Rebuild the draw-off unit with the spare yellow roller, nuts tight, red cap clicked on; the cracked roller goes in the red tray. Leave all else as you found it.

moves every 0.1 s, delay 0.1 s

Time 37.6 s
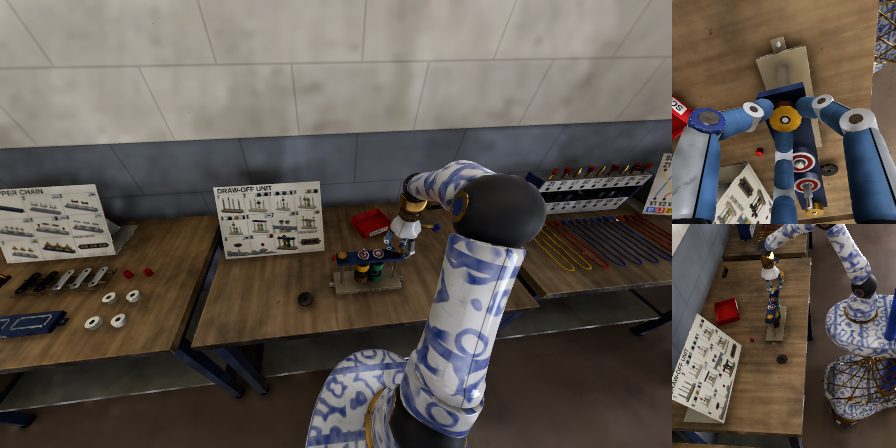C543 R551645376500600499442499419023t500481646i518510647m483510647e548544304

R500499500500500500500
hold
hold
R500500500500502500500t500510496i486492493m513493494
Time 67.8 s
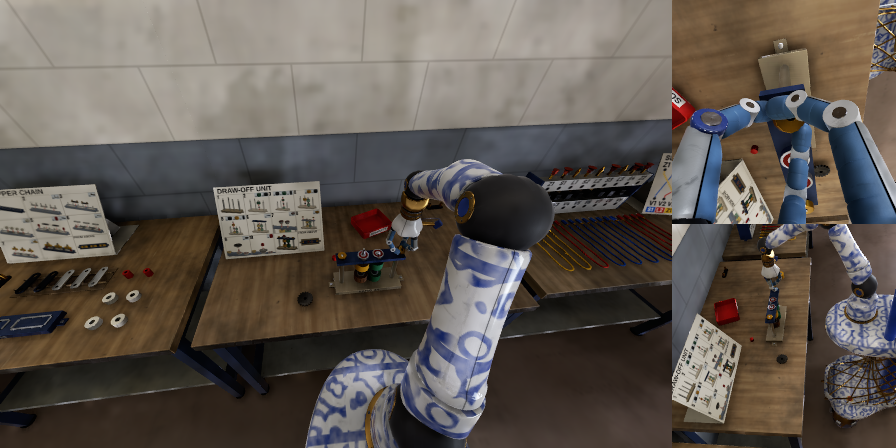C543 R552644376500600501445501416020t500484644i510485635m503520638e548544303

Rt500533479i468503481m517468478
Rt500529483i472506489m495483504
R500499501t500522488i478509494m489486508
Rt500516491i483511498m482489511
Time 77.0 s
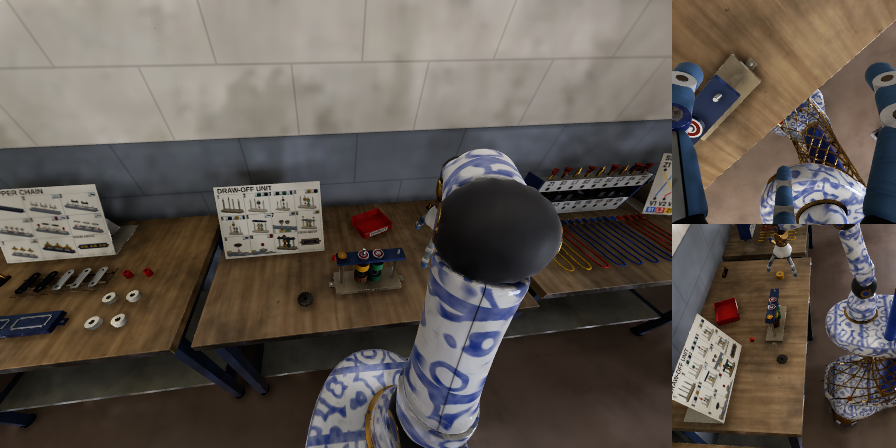C543 R577624361514599508536503407142t500418647i571541646m429541646e535535287

R548501478503509497500
R548501475503509497500
R546502473503508497500
R545502472502508498500
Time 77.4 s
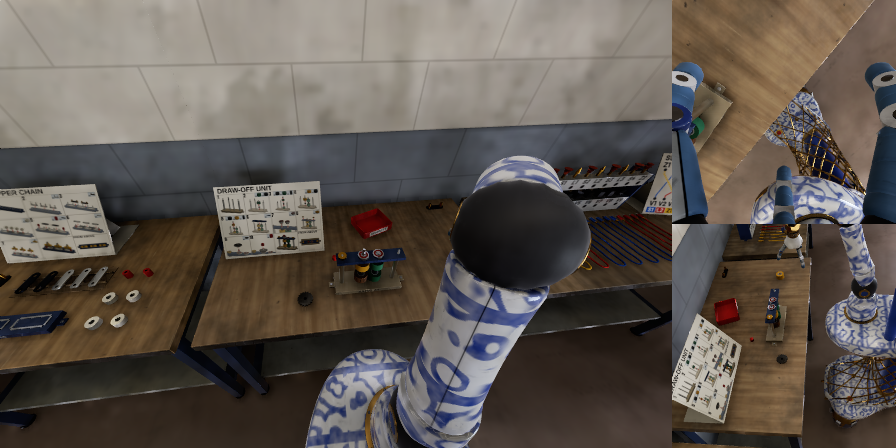C543 R598624351518598510524506403142t500418647i571541646m429541646e539535285

R545502471503508498500
R544502471503507497500
R544502470503508497500
R544502470503508498500
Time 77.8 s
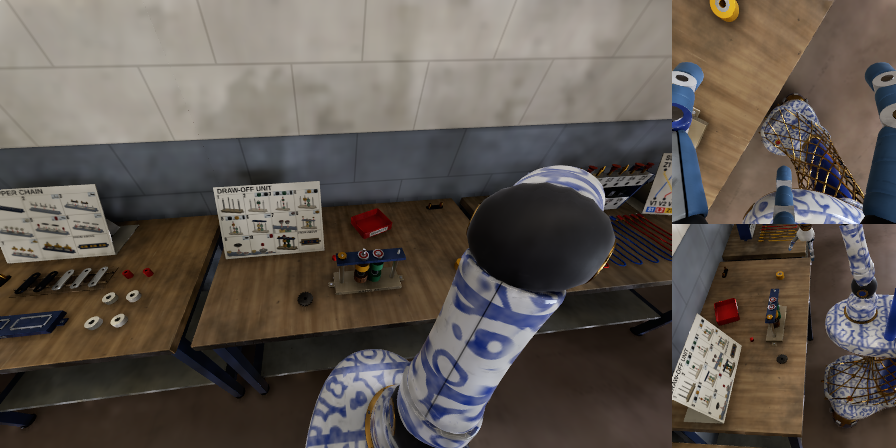C543 R617625339522597512513510401142t500418647i571541646m429541646e543536286

R543502471503508498500
R541502473503507498500
R536502477503506498500
R526502483502505498500
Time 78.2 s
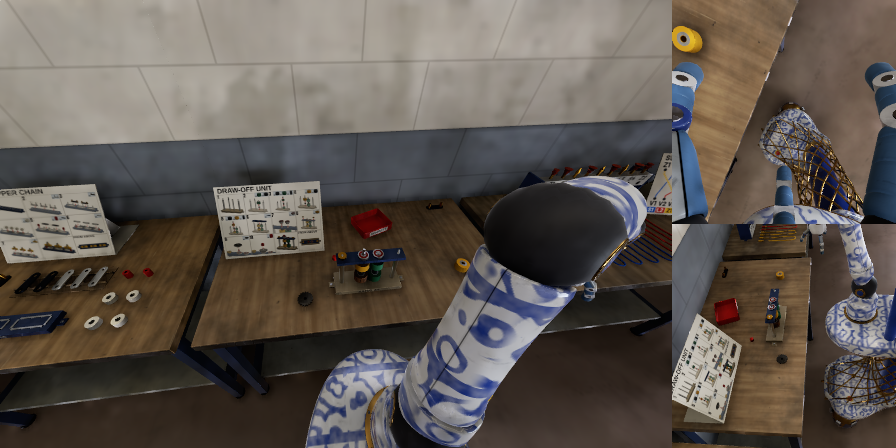C543 R635626327525596514502514401142t500418647i571541646m429541646e550538289

R516501489
R507500495501501499500
hold
R500499500
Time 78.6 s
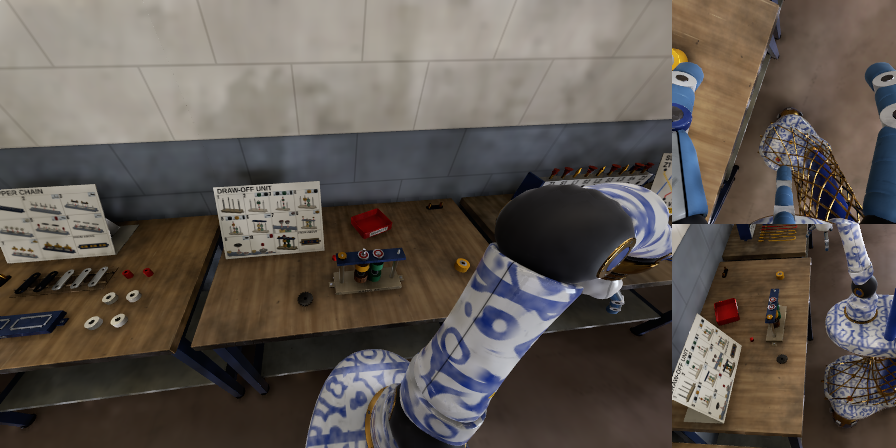C543 R641627323527595515499516401142t500418647i571541646m429541646e552538289

hold
R500500500
B493500500
B481500500
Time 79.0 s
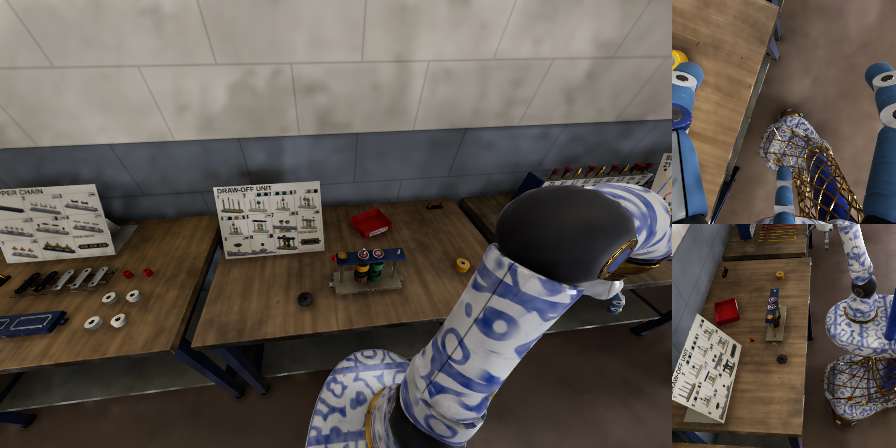C543 R641627323527595515499516401142t500418647i571541646m429541646e552538288

B467500500
B456500500
B446500500
B440500500
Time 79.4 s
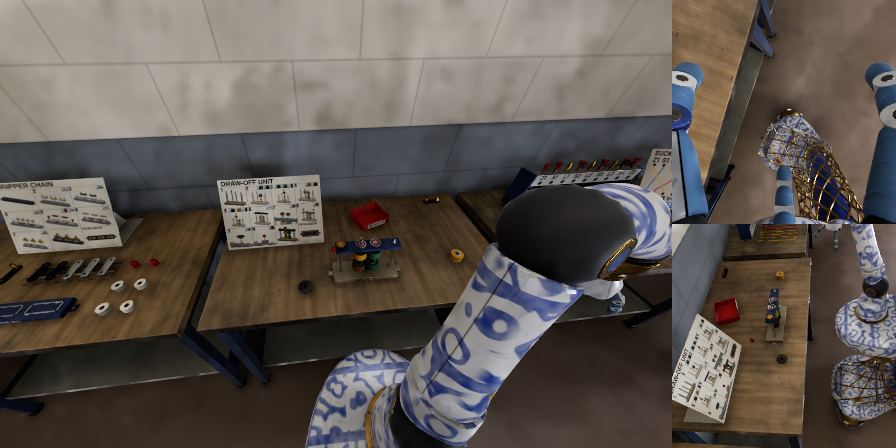C543 R641627323527595515499516401142t500418647i571541646m429541646e552538289

B436500500
B437500500
B439500500
B445500500
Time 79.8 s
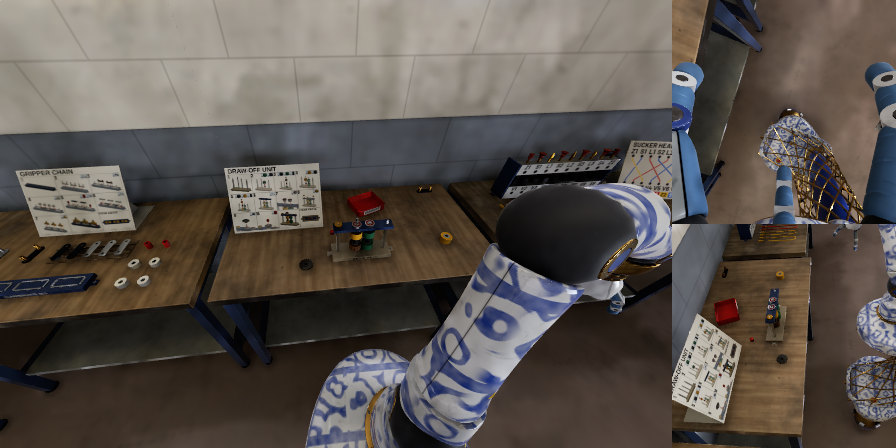C543 R641627323527595515499516401142t500418647i571541646m429541646e552538289

B456500500
B467500500
B479500500
hold
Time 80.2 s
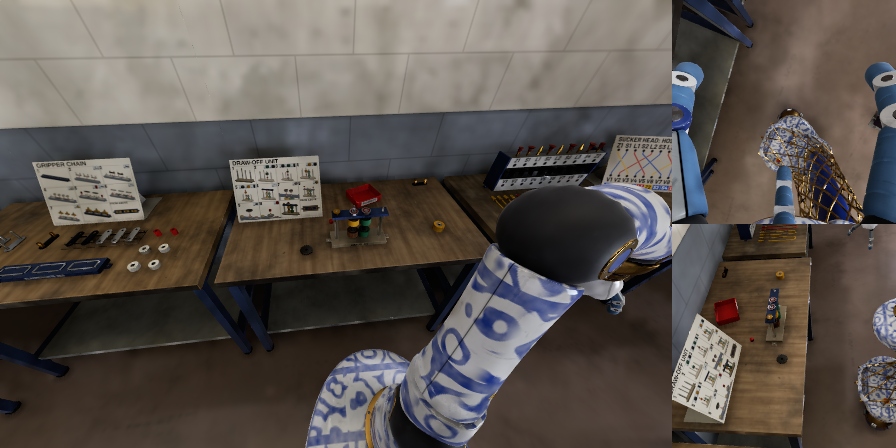C543 R641627323527595515499516401142t500418647i571541646m429541646e552538290

hold
hold
hold
hold
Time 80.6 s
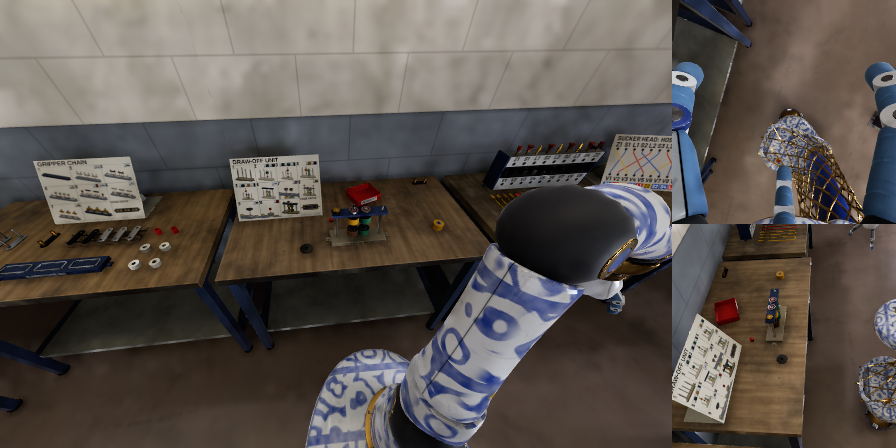C543 R641627323527595515499516401142t500418647i571541646m429541646e552538290

hold
hold
R500502500
R500505500e500506500
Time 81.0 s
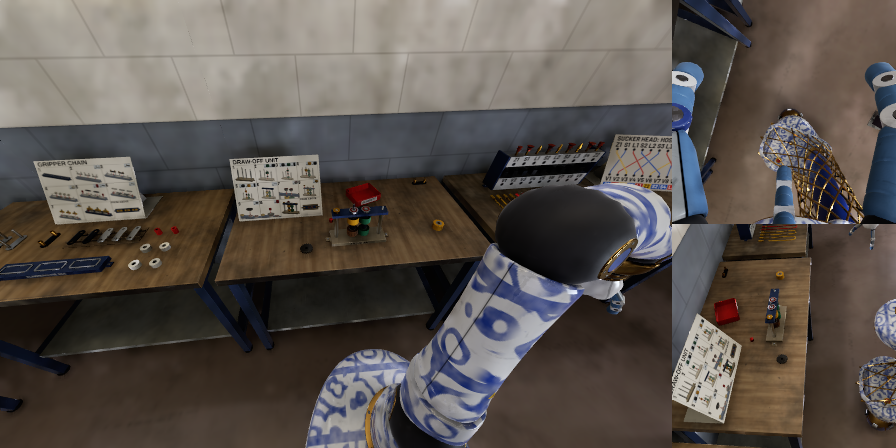C543 R641627323527595515499516401142t500418647i571541646m429541646e552539290

R500510500e500511499
R500515500e500516499
R500519500e500519500
R500523500e500521501
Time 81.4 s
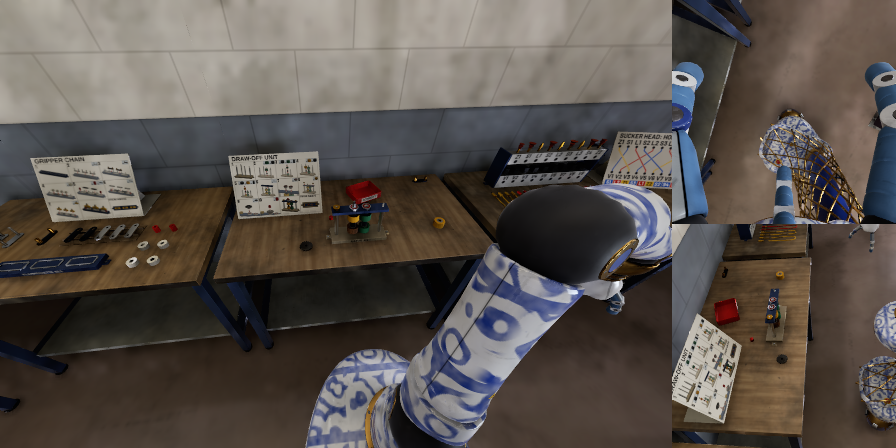C543 R641627323527595515499516401142t500418647i571541646m429541646e552539289

R500526500e501522502
R500525500e501522501
R500522500e500521500
R500520500e500521500
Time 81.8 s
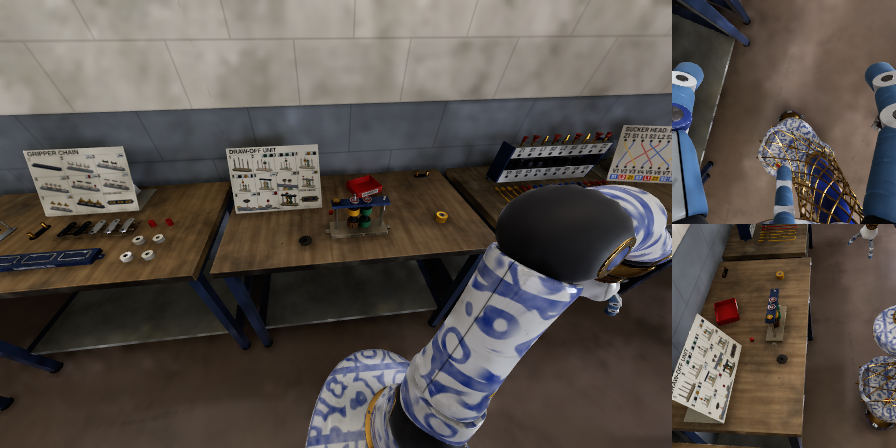C543 R641629323527595515499516401142t500418647i571541646m429541646e553539290

R500520500e500521500
R500520500e499521500
R500521500e500521500
R500520500e500521500
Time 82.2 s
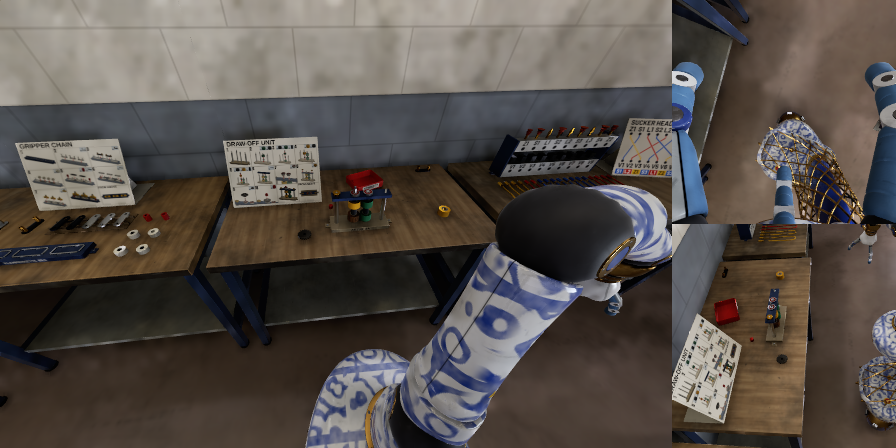C543 R641629323527595515499516401142t500418647i571541646m429541646e553539290

R500521499e500521500
R499521500e500521500
R499520500e500521499
R500520500e500521500
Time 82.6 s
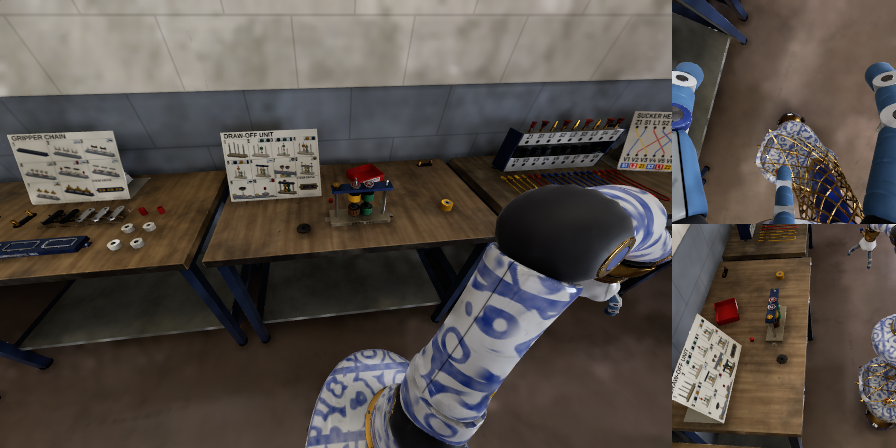C543 R641629323527595515499516401142t500418647i571541646m429541646e552539290

R500522500e500522500
R500522500e500522500
R500521500e500522500
R500520500e500521500
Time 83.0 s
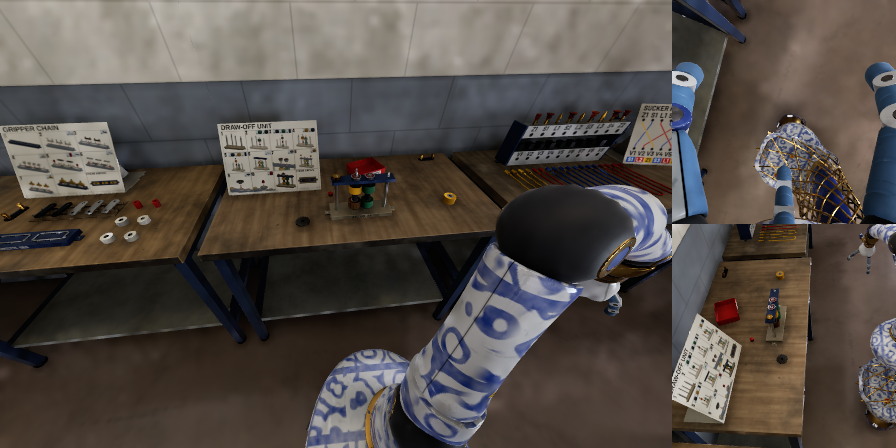C543 R641628323527595515499516401142t500418647i571541646m429541646e552539290

R500520500e500521500
R500521500e500521500
R500521500e500521500
R500521500e500521500
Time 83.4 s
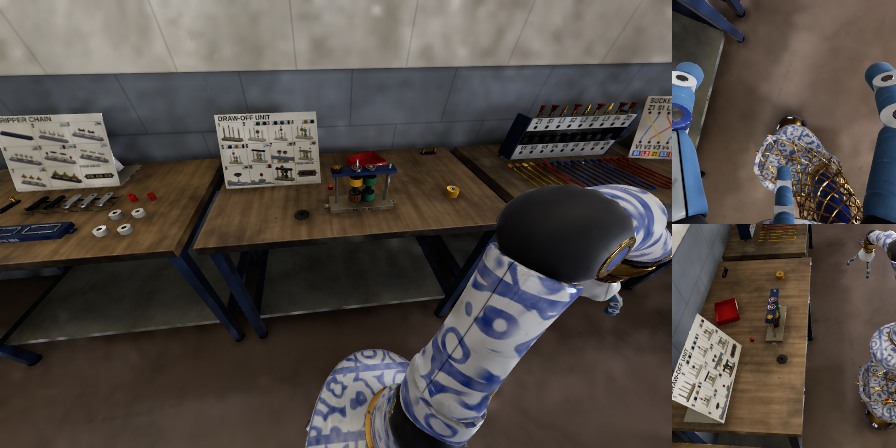C543 R641629323527595515499516401142t500418647i571541646m429541646e552539290

R500520500e500521500
R500519500e500521499
R500516500e499521498
R500511500e499516498
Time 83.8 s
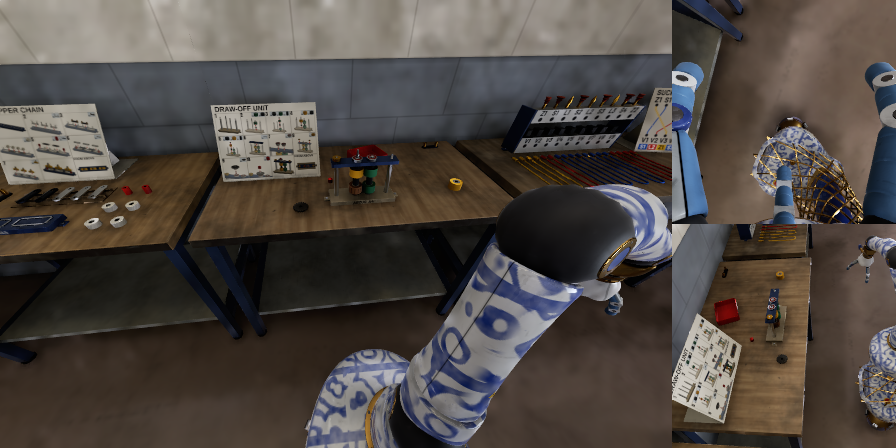C543 R641627323527595515499516401142t500418647i571541646m429541646e552539289

R500506500e499509499
hold
hold
hold
hold
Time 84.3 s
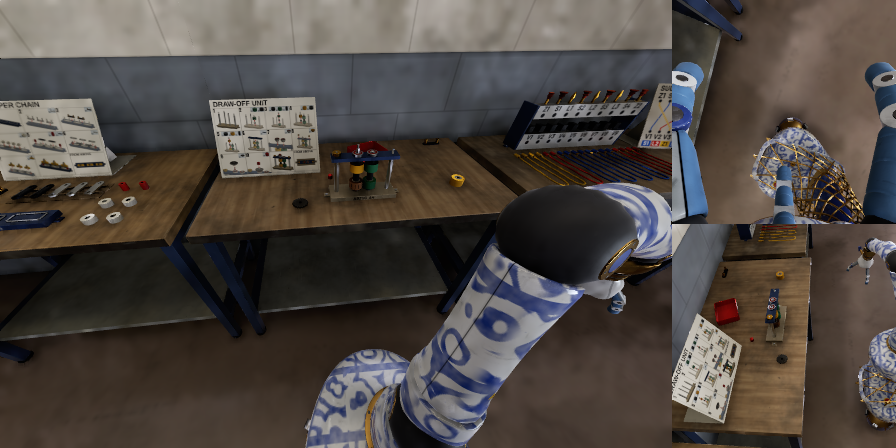C543 R641626323527595515499516401142t500418647i571541646m429541646e552538289

R496509498500500501500
R492519495499500502500
R487531491498501503500
R483541488498501504500
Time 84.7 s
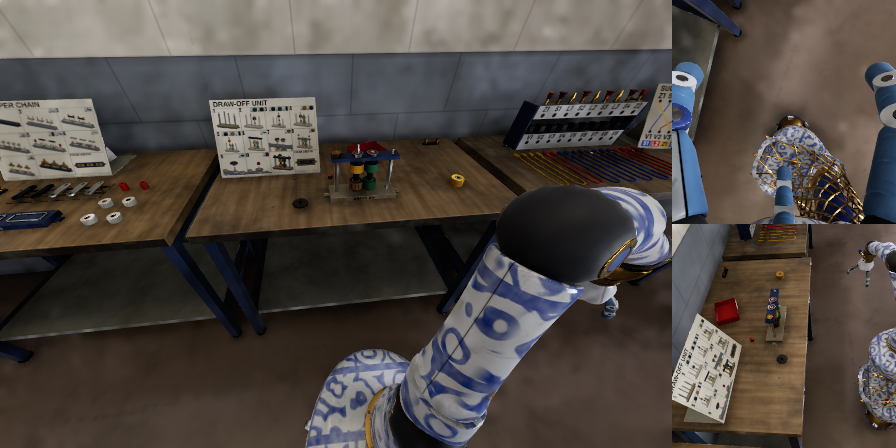C543 R638634321525596514498515401142t500418647i571541646m429541646e553539290

R480546486498500505500
R479548486498500506500
R478549486498501506500
R479549486498501505500
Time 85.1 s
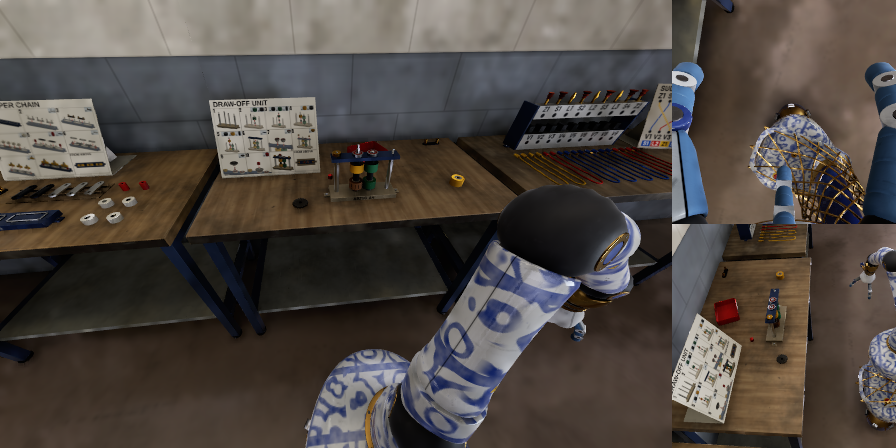C543 R629654315517598510496511401142t500418647i571541646m429541646e557542294

R479548485498501505500
R478548485498500505500
R476547484497500506500
R475545482497501506500
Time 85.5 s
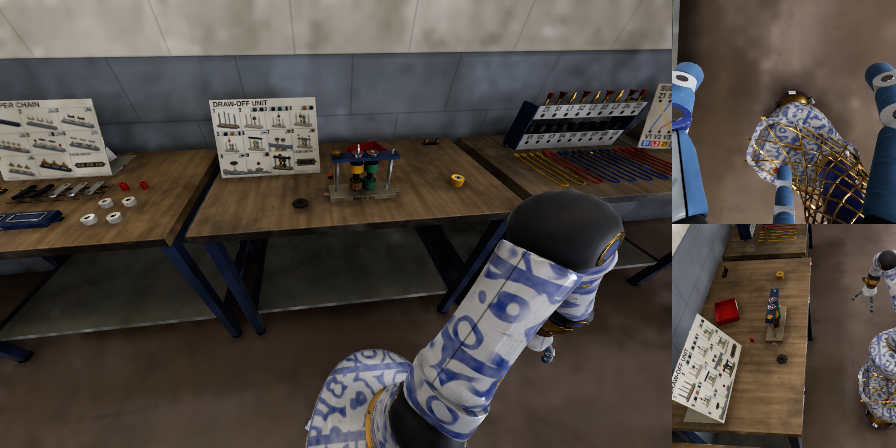C543 R620675308510599507495507400142t500418647i571541646m429541646e565547298

R475543481497501506500
R475540481498501507500
R474537481498501507500
R474534480497501506500
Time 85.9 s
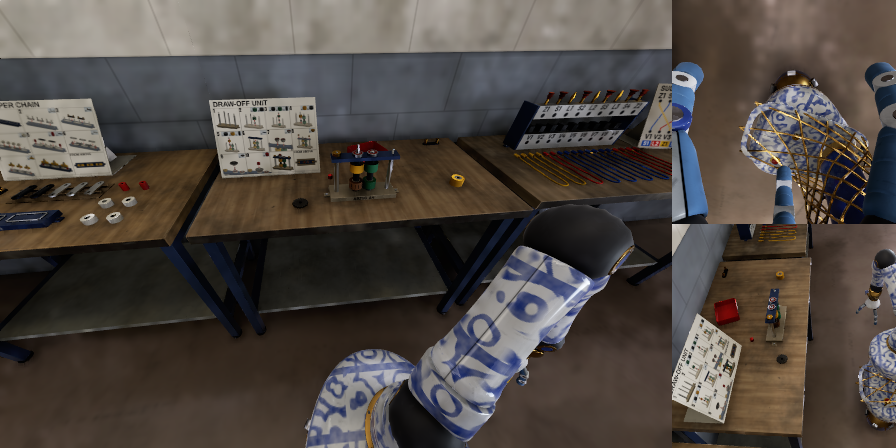C543 R608693300500600503493503400142t500418647i571541646m429541646e577554299

R474531480497501506500e529517491
R473530479497501507500
R472528478497501507500
R471527478497500507500
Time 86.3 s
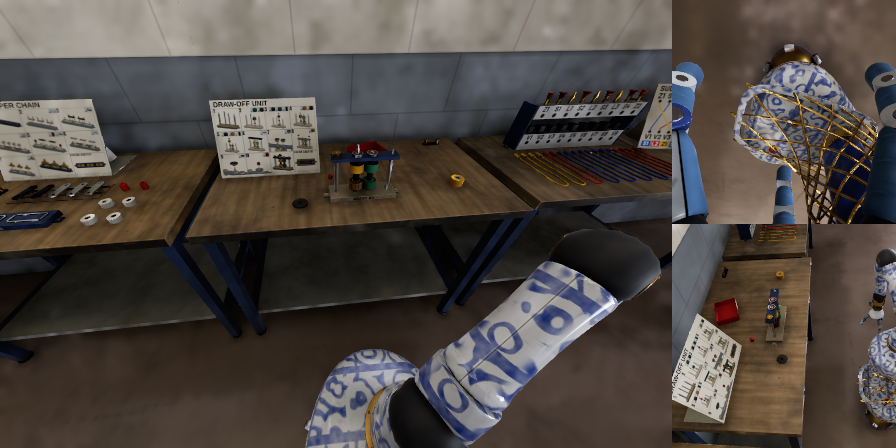C543 R596706291491600498491497400142t500418647i571541646m429541646e590563295

R472524478497501507500
R474522479497501507500
R480517484498501505500
R487512489499500503500
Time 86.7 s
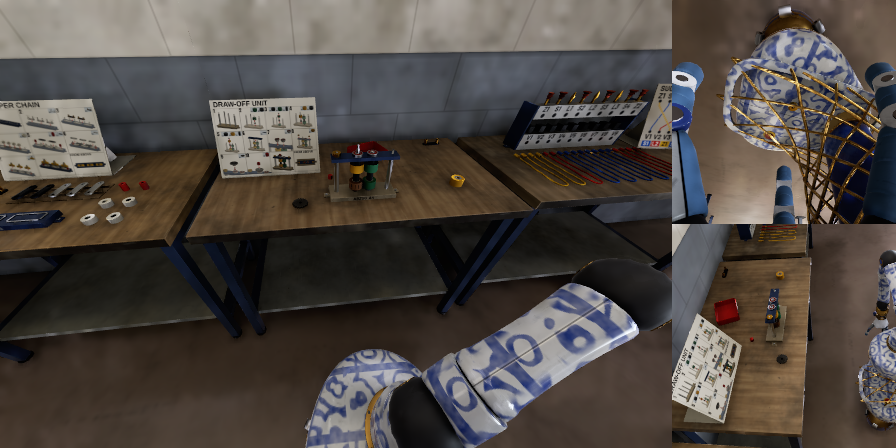C543 R586715283482598494491492401142t500418647i571541646m429541646e600572290

R493506494499500502500
hold
hold
hold
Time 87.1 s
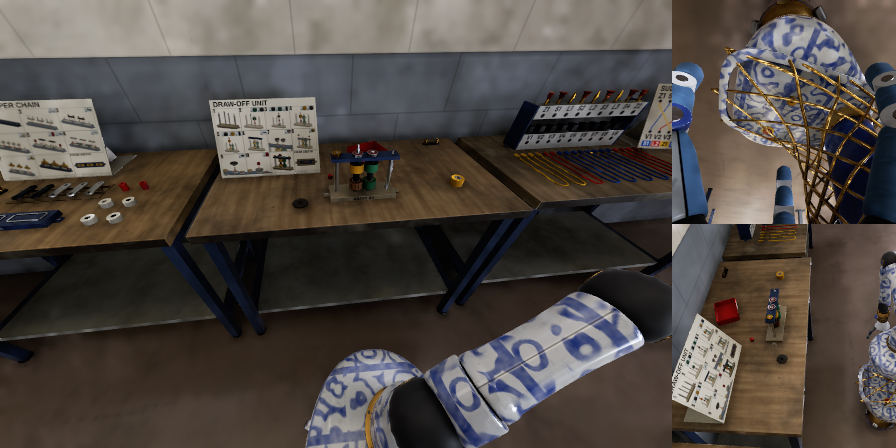C543 R584717281480598493491491401142t500418647i571541646m429541646e601574289

hold
R499502503501497500500
R497504507501494500500
R495507511501489500500
R494509515502485500500
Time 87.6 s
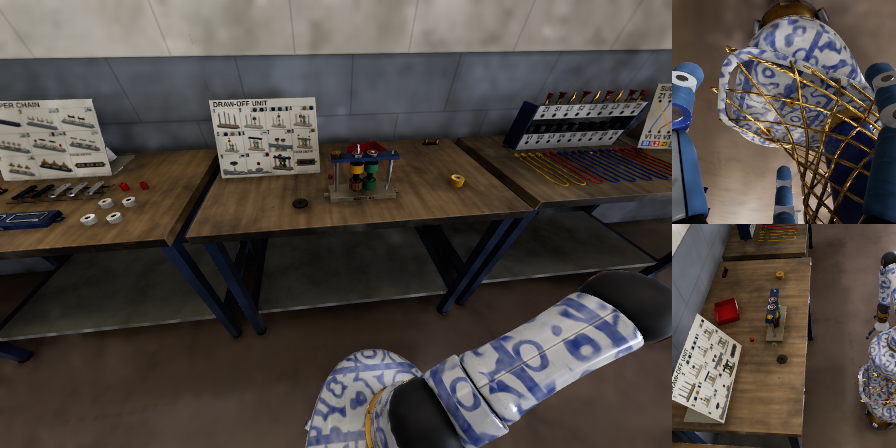C543 R583718283480598493497492400142t500418647i571541646m429541646e601576291

R493511517503483501500
R492511518503483501500
R490512518502482501500
R491512517502482501500
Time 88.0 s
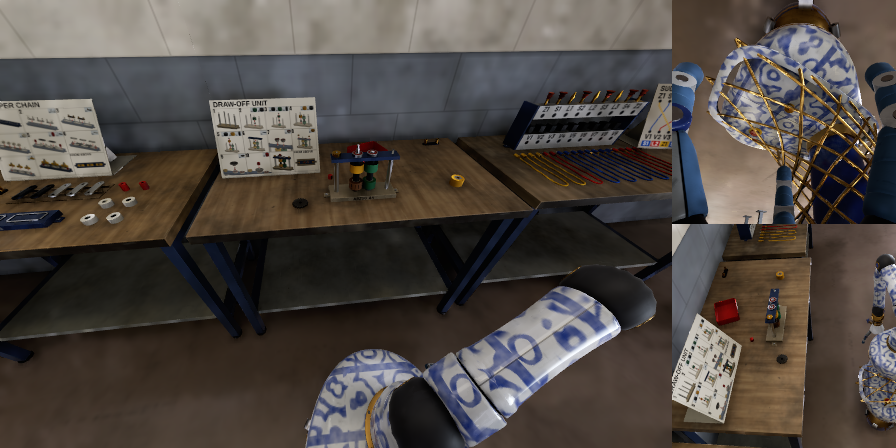C543 R580722290481598491522496403142t500418647i571541646m429541646e601581298

R490512516503482501500
R488512515503482501500
R487512514503482501500
R486512513502482501500
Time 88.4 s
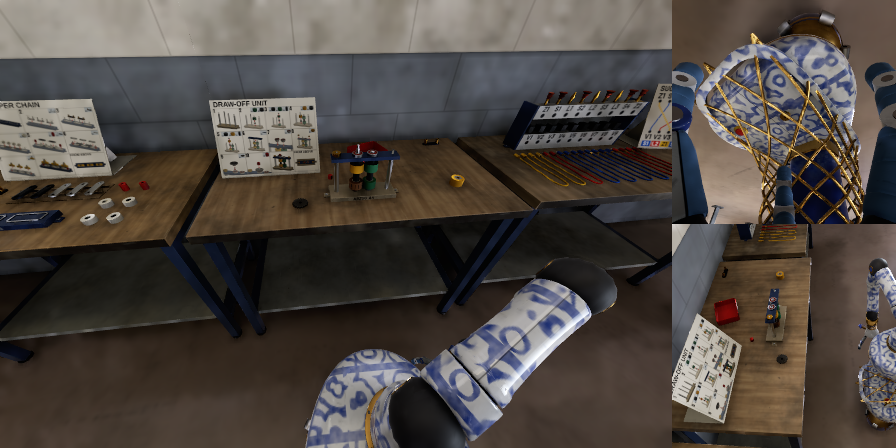C543 R575728297482598490547499412142t500418647i571541646m429541646e599587306

R484512511502483501500
R483513510502483501500
R482514508503482501500
R479514507503482501500
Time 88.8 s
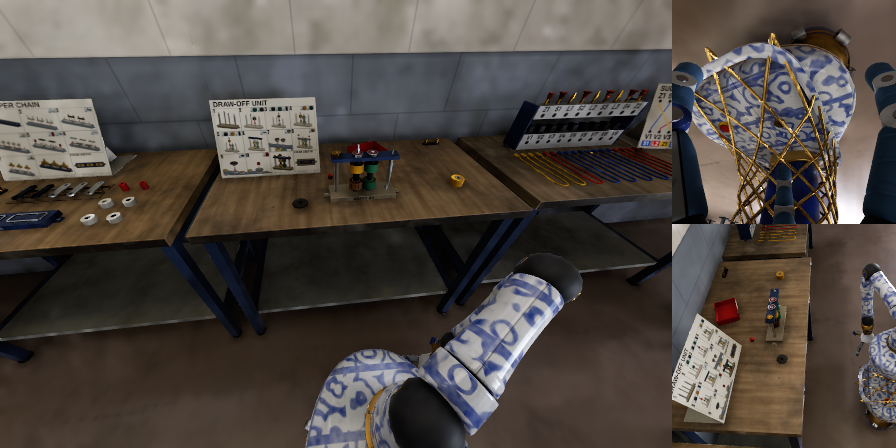C543 R569733301483598488568503427142t500418647i571541646m429541646e597593313

R477514506502482502500
R476514505502482502500
R476514504502483502500
R477514504502483502500
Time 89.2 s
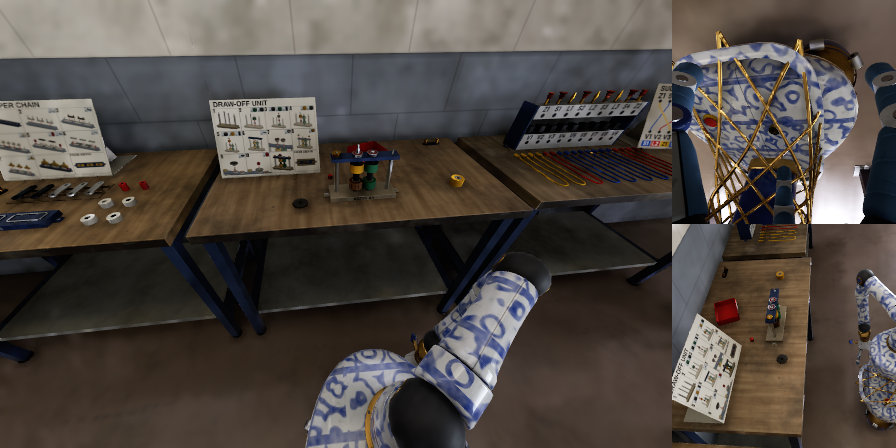C543 R559740303484598487585507448142t500418647i571541646m429541646e593602321

R478513504502484501500
R481511503502486501500
R486508502501490501500
R491505502501493501500
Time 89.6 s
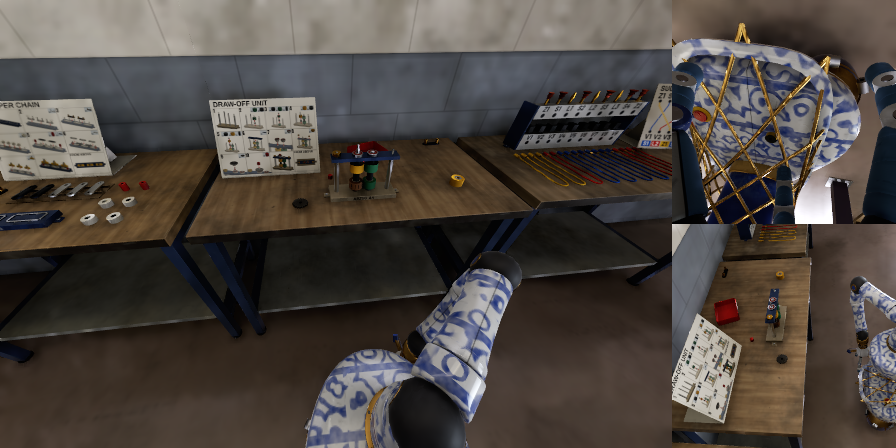C543 R550745305485598486594510468142t500418647i571541646m429541646e587608327

R495502500
R498501500500499500500
R500500500
hold
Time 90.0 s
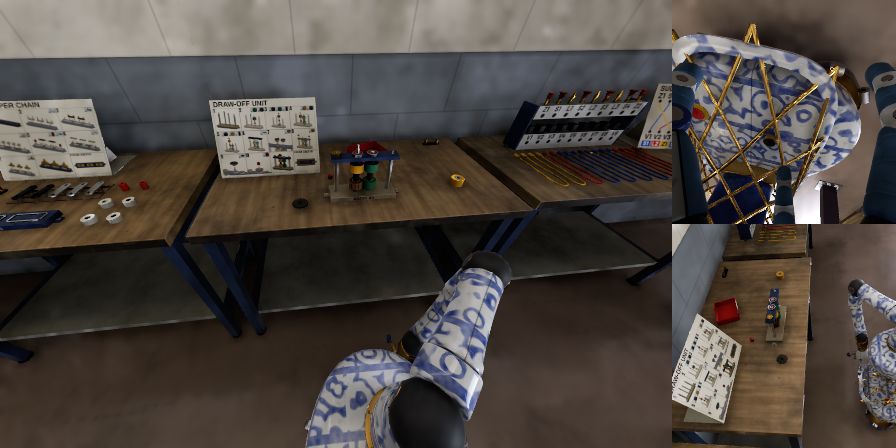C543 R548746305485598485596510472142t500418647i571541646m429541646e586609328

hold
hold
Rt500485492i512507493m508495501
Rt500473482i523513484m523486506
Rt500472480i525514481m527484505
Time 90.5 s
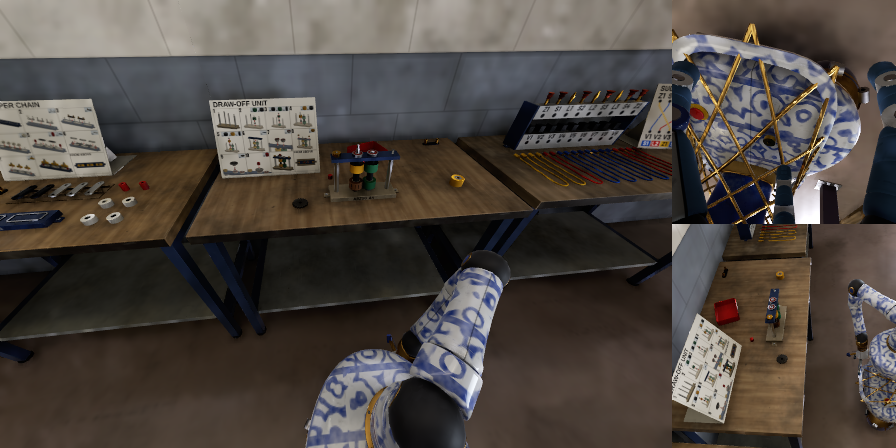C543 R549746305485598485596510472142t500406640i580546641m437536648e586609328

Rt500483486i518510485m526485503
Rm518490500
Rm513493497
Rm510495496
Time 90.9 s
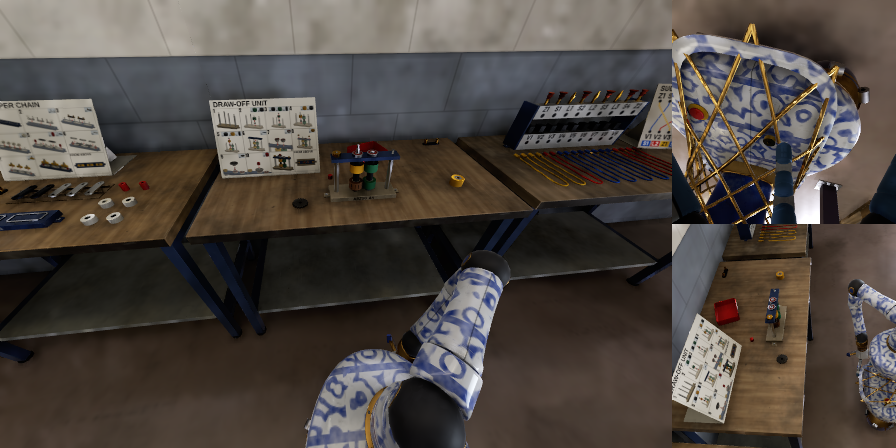C543 R549746305485598485596510472142t500389626i597556627m463521651e586609328

Rm508496496
hold
hold
Rm478512500
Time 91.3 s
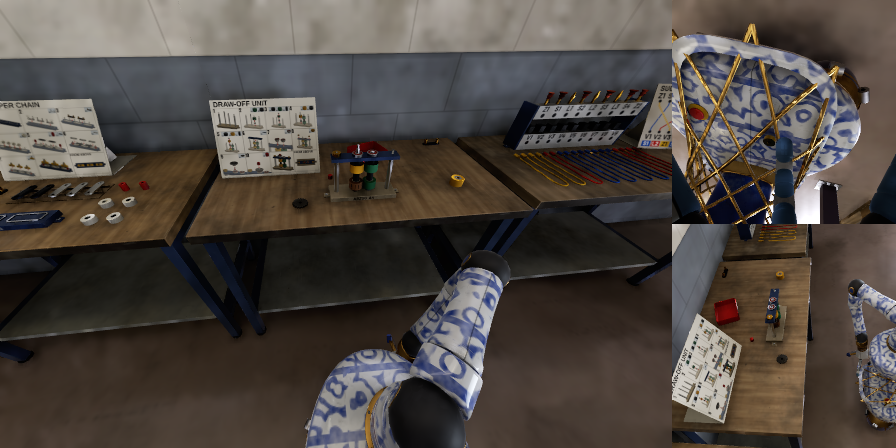C543 R549746305485598485596510472142t500389626i598556627m470517647e586609328

Rm476513500
hold
hold
hold
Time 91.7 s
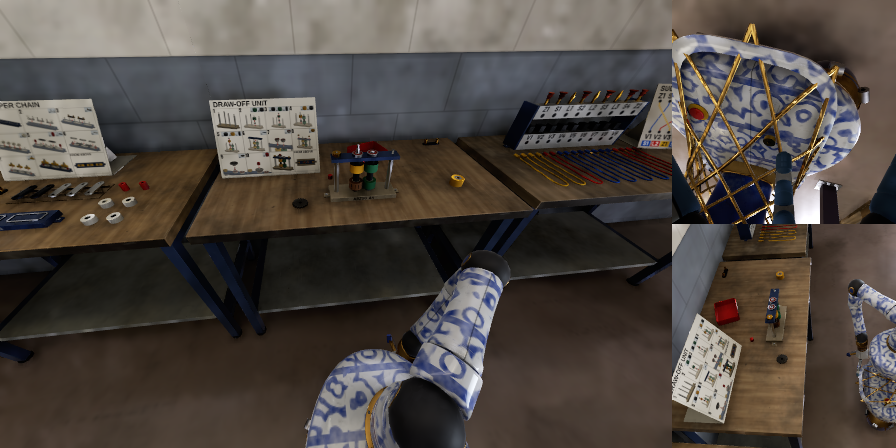C543 R549746305485598485596510472142t500389626i598556627m448530647e586609328

hold
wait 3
R498501496501498502500
R496503491502495504500
R494506484503491506500
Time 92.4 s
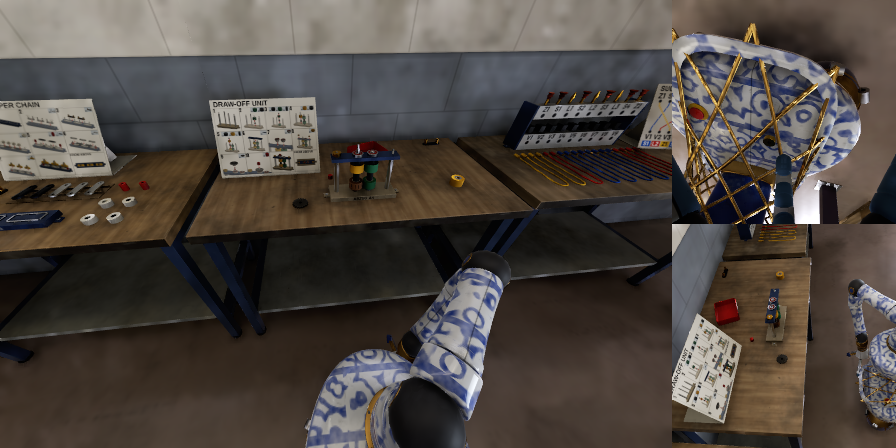C543 R548746304484598486596512474142t500389626i598556627m447530647e588611326

R491508478504487508500
R490509475505486510500
R489509475506486510500
R488510474507485510500
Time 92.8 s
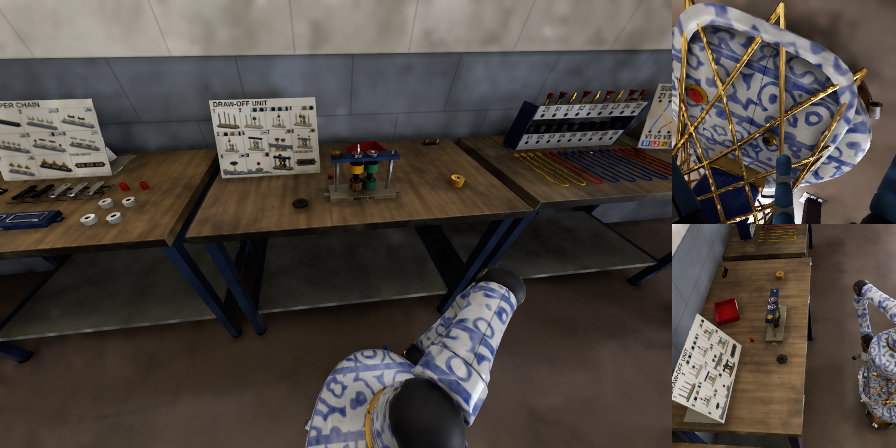C543 R544750295474596488597525493142t500389626i598556627m447530647e598619317

R489510474507486510500
R491509476506488509500
R491508479505489507500
R493508481504492505500
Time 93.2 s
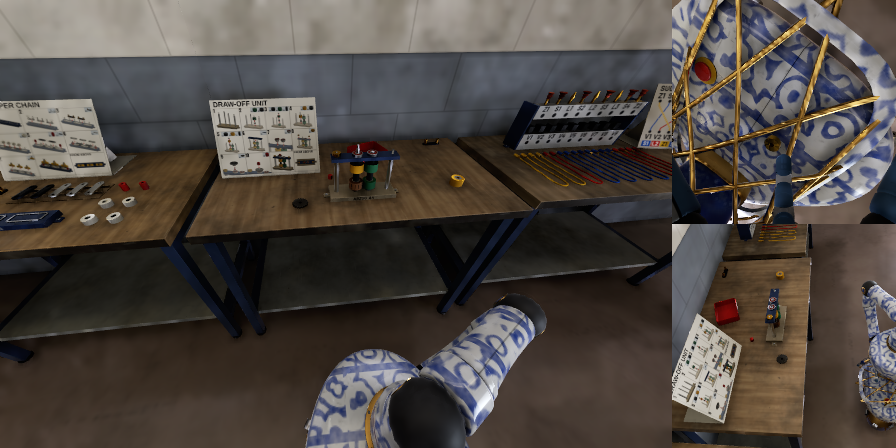C543 R539754285464593491591537515142t500389626i598556627m447530647e605629306

R495507483503495504500
R497507483
R498507484
R498508486500500500500
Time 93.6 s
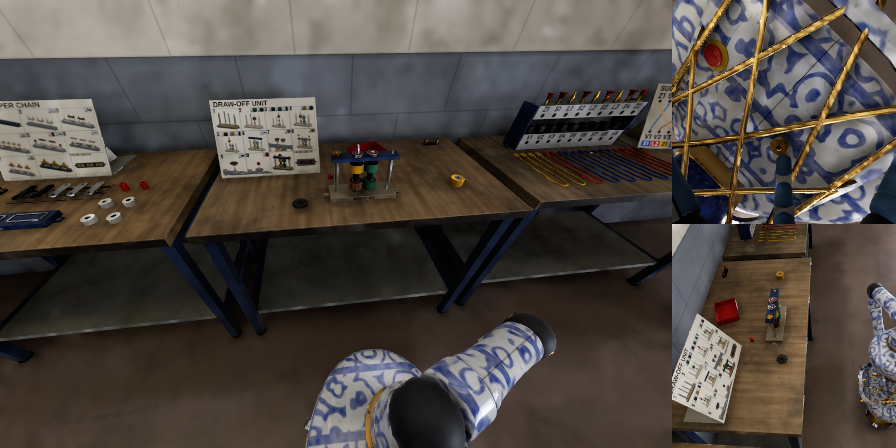C543 R537757277460591492588541523142t500389626i598556627m447530647e607634299

R498508487
R499508490
R500509494
R500509495
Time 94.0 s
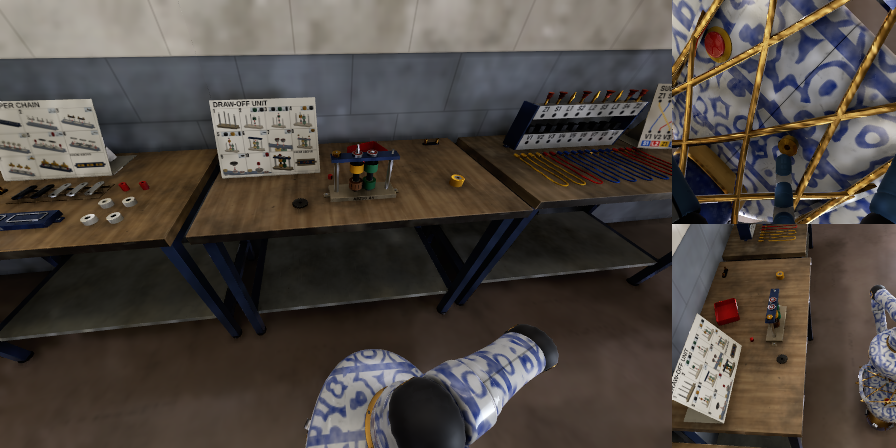C543 R536760273460591492588541523142t500389626i598556627m447530647e608639295

R500508495
hold
hold
R500500500
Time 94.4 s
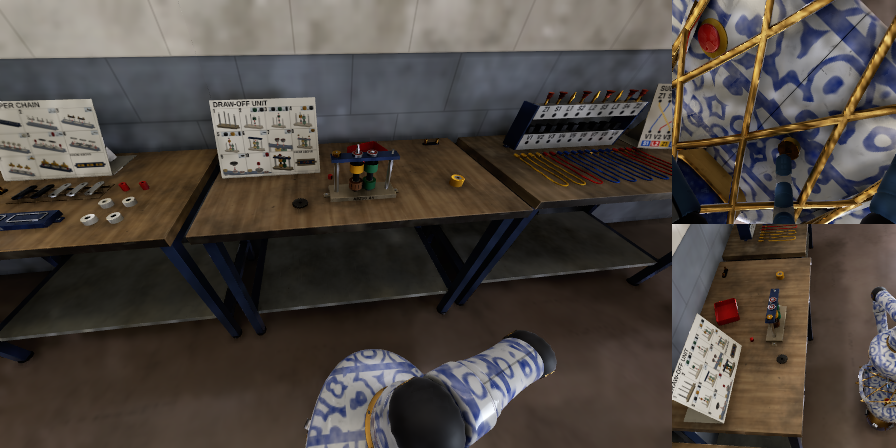C543 R536763271460591492588541523142t500389626i598556627m447530647e608641294

hold
hold
R500502500
R499504499
R499505499
